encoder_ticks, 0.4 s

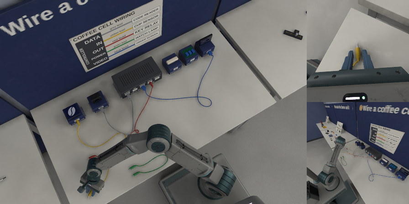R joints -28 54 42 87 -7 36 -64, 334 573 20, -27 44 -86, 84 54 0, 23. Torso joints 432. Base. Camera 122 313 1441, 32 -17 -93, -49 -87 -1
1724,2657,2527,3037,1971,2455,1316,23,432,0,0,2048

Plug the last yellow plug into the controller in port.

1723,2662,2526,3038,1970,2450,1315,23,432,0,0,2048
